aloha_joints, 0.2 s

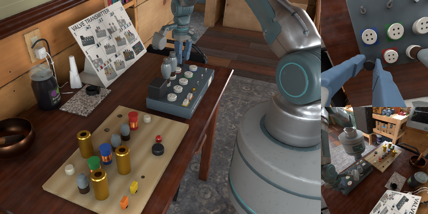R joints 29 55 76 0 49 -14, 616 -319 85, 0 1 -100, 26 97 0, 25. Torso joints 184. Camera -32 693 696, 48 -64 -59, -80 -60 0
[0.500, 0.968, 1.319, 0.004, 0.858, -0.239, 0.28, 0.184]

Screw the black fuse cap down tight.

[0.500, 0.982, 1.291, 0.001, 0.864, 0.233, 0.00, 0.184]
